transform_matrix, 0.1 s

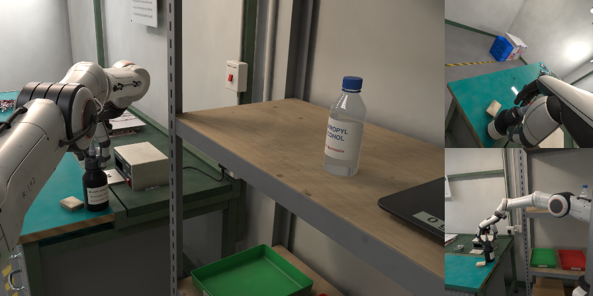R -229 802 163, -7 8 -99, -91 40 10, 58, tips 21 27 177, 34 106 178, 8 106 177, -14 57 91, -30 55 82. Camera 368 -183 625, -20 91 -36, 97 23 3
matrix: -0.404 -0.912 -0.070 -0.229 -0.914 0.398 0.082 0.802 -0.047 0.097 -0.994 0.163; gripper: 0.058; thumb: 0.021 0.027 0.177; index: 0.034 0.106 0.178; middle: 0.008 0.106 0.177; ring: -0.014 0.057 0.091; little: -0.030 0.055 0.082

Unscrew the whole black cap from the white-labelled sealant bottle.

matrix: -0.535 -0.840 -0.090 -0.229 -0.845 0.533 0.051 0.802 0.005 0.103 -0.995 0.163; ring: -0.014 0.057 0.093; little: -0.030 0.056 0.084
